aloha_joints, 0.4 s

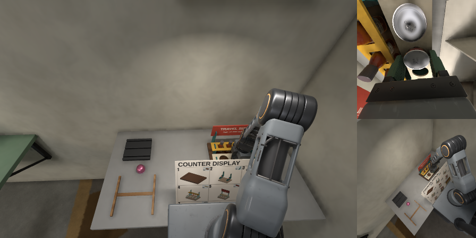R joints 25 45 115 4 18 60, 430 -168 863, 5 0 -100, -100 -2 -5, 56. Torso joints 592. Base. Camera 20 163 1620, 68 -2 -73, -3 -100 0
[0.436, 0.779, 2.002, 0.069, 0.317, 1.051, 0.60, 0.592, 0.000, 0.000, 0.000]

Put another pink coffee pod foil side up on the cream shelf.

[0.434, 0.809, 1.994, 0.065, 0.291, 1.055, 0.56, 0.592, 0.000, 0.000, 0.000]
